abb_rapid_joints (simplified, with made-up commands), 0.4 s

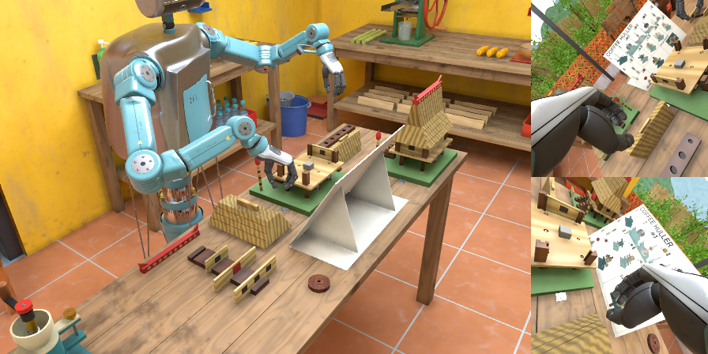R joints 38 51 -39 120 41 -73 31, 482 -229 911, 0 0 -100, 95 31 0, 18, tips 15 30 124, 24 64 126, 7 63 125. L joints 53 46 -23 96 68 -85 -12, 547 294 1018, 0 0 -100, -79 61 0, 27, tips 16 -26 124, 24 -68 126, 6 -68 125. Torso joints 314. Base. Camera 820 -1407 1641, -27 82 -50, 96 28 -5
T_ROB_R: MoveAbsJ [37.9,50.9,-38.8,119.6,41.4,-72.7,31.1], v10, fine, tool0;
T_ROB_R: g_MoveTo 18.3;
T_ROB_R: Set_thumb [15.1,30.1,124.2];
T_ROB_R: Set_index [23.6,63.7,125.7];
T_ROB_R: Set_middle [6.7,63.1,125.1];
T_ROB_L: MoveAbsJ [53.4,45.7,-23.5,96.1,68.0,-84.9,-11.7], v10, fine, tool0;
T_ROB_L: g_MoveTo 27.4;
T_ROB_L: Set_thumb [15.6,-25.5,124.0];
T_ROB_L: Set_index [23.6,-67.9,125.6];
T_ROB_L: Set_middle [6.1,-67.9,125.1];
Set_torso [313.8];
Set_base [0.0,0.0,0.0];

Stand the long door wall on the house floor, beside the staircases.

T_ROB_R: MoveAbsJ [25.6,65.1,-31.7,120.9,39.8,-64.6,43.0], v300, fine, tool0;
T_ROB_R: g_MoveTo 18.5;
T_ROB_R: Set_thumb [15.1,30.0,124.2];
T_ROB_R: Set_index [23.5,63.7,125.7];
T_ROB_R: Set_middle [6.7,63.2,125.1];
T_ROB_L: MoveAbsJ [53.5,45.7,-23.5,96.2,68.0,-85.1,-11.7], v10, fine, tool0;
T_ROB_L: Set_thumb [15.8,-26.1,123.9];
T_ROB_L: Set_index [23.6,-68.0,125.6];
T_ROB_L: Set_middle [6.0,-67.5,125.0];
